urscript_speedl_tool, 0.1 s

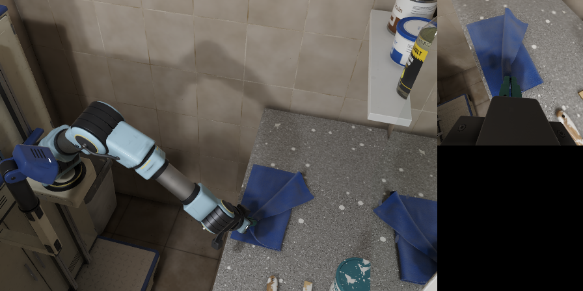R 108 1062 673, 43 79 44, 70 0 -71, 3. Camera 2045, 1 73 68, 100 -1 0

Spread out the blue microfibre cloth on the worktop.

speedl(in_tool([-0.075, -0.033, 0.047, 0.00, 0.00, 0.00]), a=5)
rq_move(255)
